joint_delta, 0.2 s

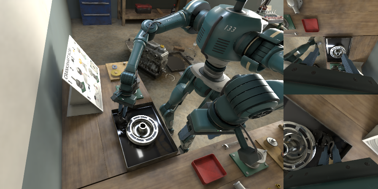R joints 82 3 -117 50 -80 48 8, 604 -8 53, 21 18 -96, 64 -77 0, 12. L joints 109 48 -103 65 -68 98 82, 536 347 333, -9 -19 -98, 91 -42 0, 76. Torso joints 458. Base. Camera 819 443 699, -42 -58 -70, -86 49 11

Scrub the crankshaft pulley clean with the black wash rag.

R553517500582484501565495 L499499500498500500499500 B500500500
